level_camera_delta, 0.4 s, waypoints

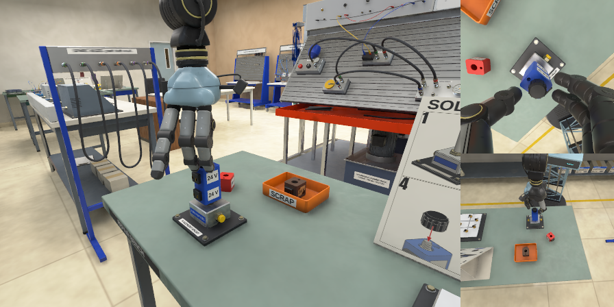R -71 172 497, 0 100 0, -21 0 -98, 49, tips 0 -37 176, 30 35 178, 0 35 178, -30 125 157. Camera 1135, -1 33 95, 100 4 0

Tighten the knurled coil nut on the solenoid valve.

R502500494501413500499t500500500i500500500m500500500r500500500
